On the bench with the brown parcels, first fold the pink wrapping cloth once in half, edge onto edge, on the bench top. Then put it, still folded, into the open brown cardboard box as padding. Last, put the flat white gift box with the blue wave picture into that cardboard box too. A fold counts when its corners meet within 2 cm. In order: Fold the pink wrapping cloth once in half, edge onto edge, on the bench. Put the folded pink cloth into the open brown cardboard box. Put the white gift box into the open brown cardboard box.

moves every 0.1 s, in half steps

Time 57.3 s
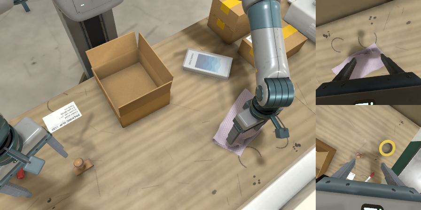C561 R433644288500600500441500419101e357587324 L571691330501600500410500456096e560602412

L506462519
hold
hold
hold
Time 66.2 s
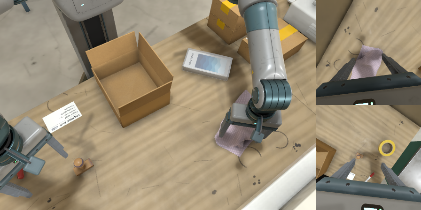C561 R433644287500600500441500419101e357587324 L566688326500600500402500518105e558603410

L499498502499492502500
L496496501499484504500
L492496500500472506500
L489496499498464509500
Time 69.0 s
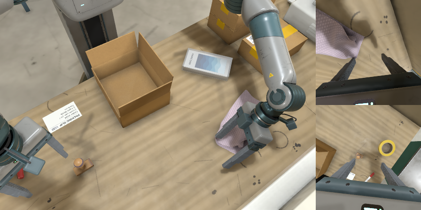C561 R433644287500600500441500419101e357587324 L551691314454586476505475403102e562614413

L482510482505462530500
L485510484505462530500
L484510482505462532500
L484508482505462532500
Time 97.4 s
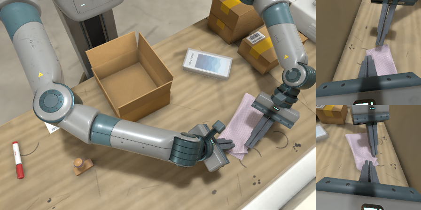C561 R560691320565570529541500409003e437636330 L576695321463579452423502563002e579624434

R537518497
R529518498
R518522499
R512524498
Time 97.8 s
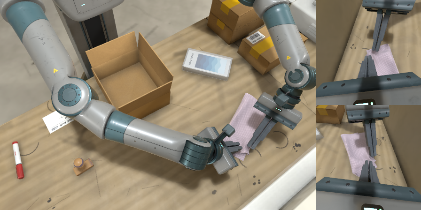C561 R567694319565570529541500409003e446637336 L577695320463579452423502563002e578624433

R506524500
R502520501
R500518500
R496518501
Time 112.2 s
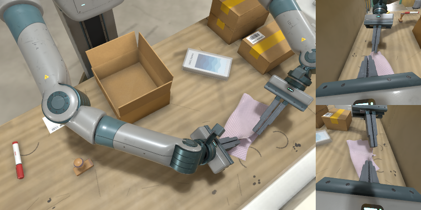C561 R564688322569562536547500412002e438640332 L577679326446561441426500568003e585627446

L521498506504488499500
L521504508510482505500
R482506497 L522510510514478511500
L522514512516476512500
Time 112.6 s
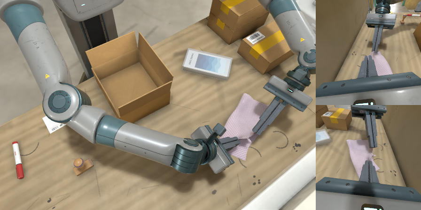C561 R564688322569563536547500412002e439639333 L577680326447561441423493563003e585627446

L521516515516474512500
L519516515516474512500
L516516518516476512500
R483498492 L513516521517476514500
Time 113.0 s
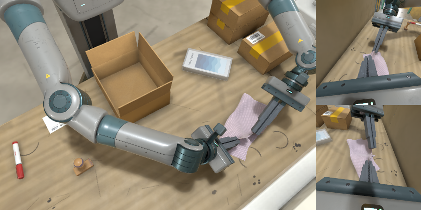C561 R564689323568564536547500412002e439639333 L578683327447560440418481554003e586628448

L511516524519476513500
L509516524518478511500
L508510527514484506500
L506504527e510486518
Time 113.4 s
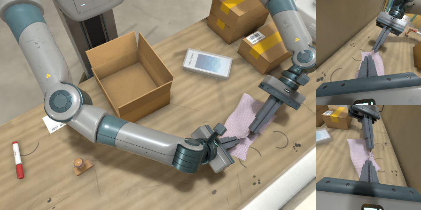C561 R563689323568564537547500412002e440639333 L577685330447560440415467541002e587628452

L503498530503496495500e513484521
L500494529500500492500
L500492529499502490500
L500488527498506488500
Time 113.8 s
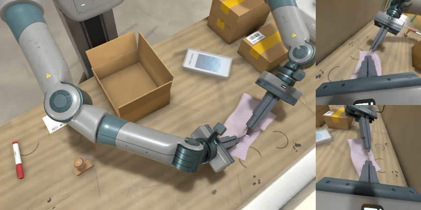C561 R563689323567564538548500413003e440639333 L575684333448560439414469541002e589626456

L499482523492514481500
L497474520486522475500
L499470517481526470500
L498468513479528471500
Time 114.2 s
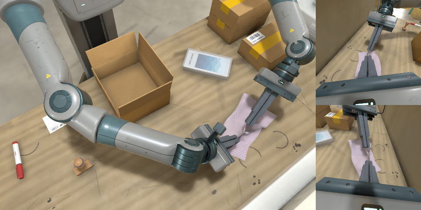C561 R563688324568563538549501413003e440640333 L573681335450561439416483552002e590625459

L498466509479530471500
L499466504479530471500
L500464500479530471500
L501464498477530471500
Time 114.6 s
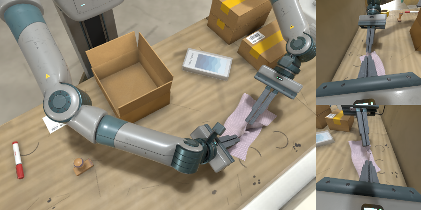C561 R563687324568562539549501413003e439640333 L572677334450562439425504566002e590624459

L500462494477530471500
L500464492477528471500
L503468491480526475500
L507472489483522478500
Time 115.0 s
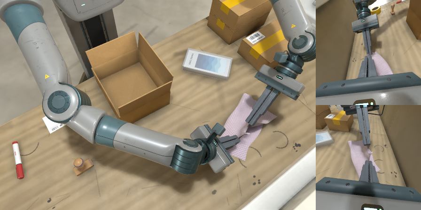C561 R563687323569562538548500412002e439640332 L572674332450562440440525576002e589624456

L511476488484518482500
L511476488485516484500
L514478490485512486500
L516480491488508489500
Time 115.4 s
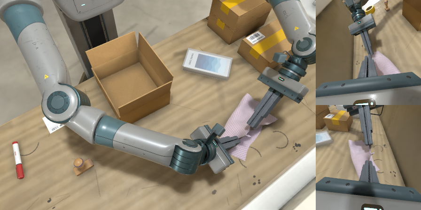C561 R563687322569562537547500412002e438639332 L572673329449562441452536580002e588625452

L519486494495498497500
L522490496504490505500
L525496499508484512500
L527498498510480514500
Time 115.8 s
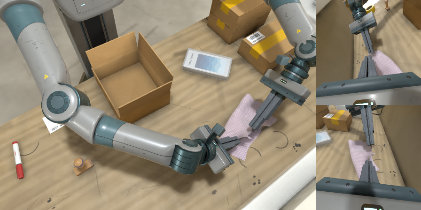C561 R563687322569562537547500412002e438639332 L574674328448562442450533580002e587626450

L526500503511478516500
L526500505513476515500
L524504510516474518500
L522506512518472518500
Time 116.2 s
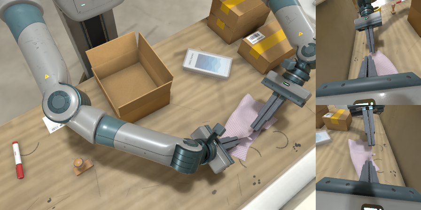C561 R564688322569562537547500412002e439639332 L575676328447561441438520576002e586627450

L521508515518470520500
L521508515518472518500e505492509
L519504513514478512500
hold
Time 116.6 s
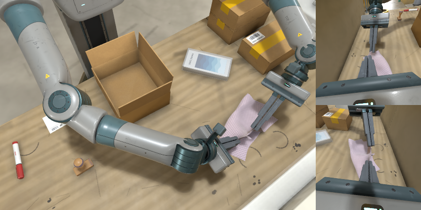C561 R564688323569563537547500412002e439639333 L576679329447561440427503568002e587626451

hold
hold
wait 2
R488502493 L511498503
R492500494 L504502499
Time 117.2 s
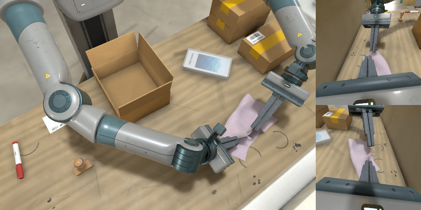C561 R564688323568563537547500412002e439639333 L576679329448561440425501567002e587626451

R499496496 L499506496
R501494498 L494506495501498496510
hold
R499494502 L493500498
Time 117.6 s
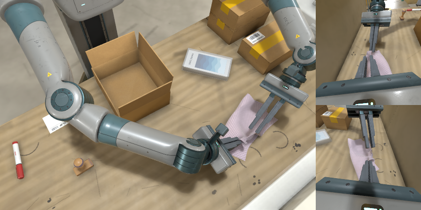C561 R564688322568564536547500412002e441638333 L576680328449562440425502566012e587626451

hold
L494498500500500500512
L496498501
L499496502500500500503
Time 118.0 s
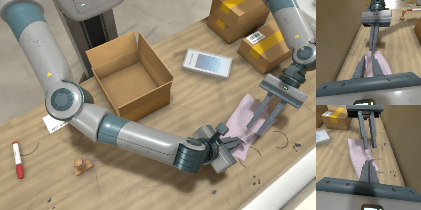C561 R564688322568564536547500412002e441638333 L576680328449562440425502566027e587626450

L509484510
L520472517499500498503
L527462521
L525464520
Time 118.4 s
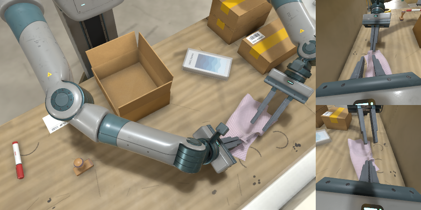C561 R564688322568564536547500412002e441638333 L579676331450562440425503566030e588625453

L517474514
hold
hold
hold
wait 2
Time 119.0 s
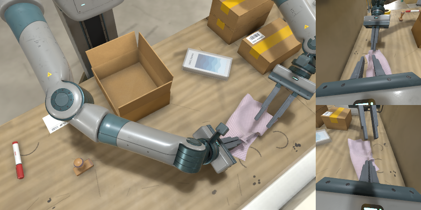C561 R564688322568564536547500412002e441638333 L581674332450562440425503566030e588623454

L500494508505500496500
L505492517512498490505
L512486528522498483500
L517486537529498479504
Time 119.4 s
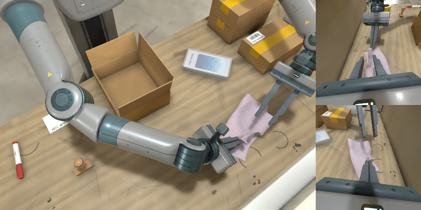C561 R564688322568564536547500412002e441638333 L583673335454570445424502565039e589620454

L521484544532498476500
L522488548534498473504
L523492549535498471500
L522498548537498470505
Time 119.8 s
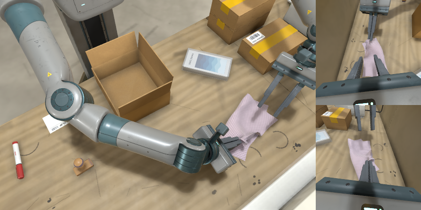C561 R564688322568564536547500412002e441638333 L587672343467585460424501565048e589608453

L520504546537500470500
L520508546536500473505
L520510546535500471500e478458461
Re509494503 L519512549535498471505
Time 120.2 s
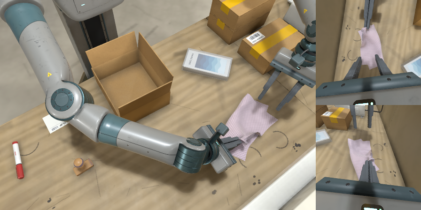C561 R564688322568564536547500412002e441638333 L591674350482596479424500565058e587600449

L518512547533498471500
L516512545532498474500
L513510538527498479500
L510506526520500484500
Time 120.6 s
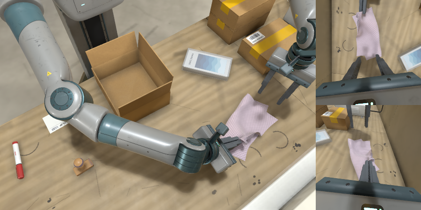C561 R564688322568564536547500412002e441637333 L594676358497600496423500564058e584595444

L505500515512500490500
L500498508505500494503
hold
L499498502500500500500
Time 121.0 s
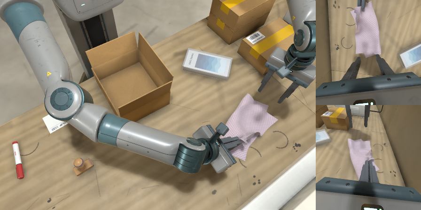C561 R564688322568564536547500412002e441637333 L595676359500600500423500564061e583594443

hold
hold
hold
L506512492500504500496
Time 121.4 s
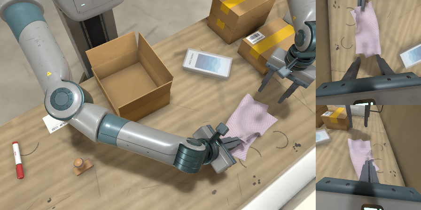C561 R564688322568564536547500412002e441637333 L595676359500600500423500564061e583594443

L515530481500510500491
L530554466500518500500
L539568457500522500500
L538574459499520498500
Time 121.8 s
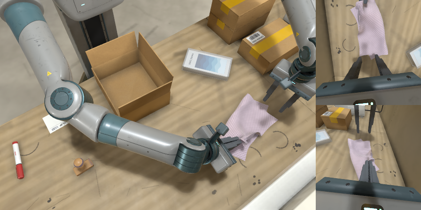C561 R564688322568564536547500412002e441637333 L601686353499600501430499571052e580601436

L532572468499516498500
L519562480
L508552491
L499540498
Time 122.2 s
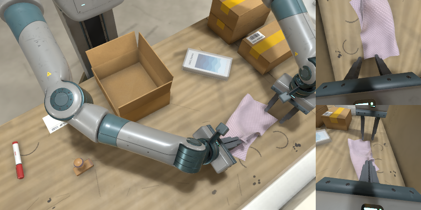C561 R564688322568564536547500412002e441637333 L605697349499600500434499575052e575610428

L498530501
L496526501
L496520501
L497512503
